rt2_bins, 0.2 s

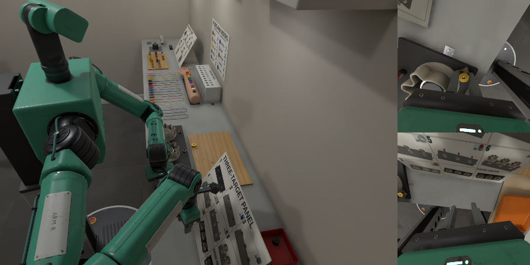R 339 -425 197, 0 0 -100, 15 -99 0, 36. L 325 -111 19, 0 0 -100, -100 -7 0, 22. Base. Camera 215 -825 900, 29 73 -62, 94 -34 3

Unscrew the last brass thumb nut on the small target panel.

0 128 128 128 128 128 128 171 128 128 128 128 128 208 255 128 128 128
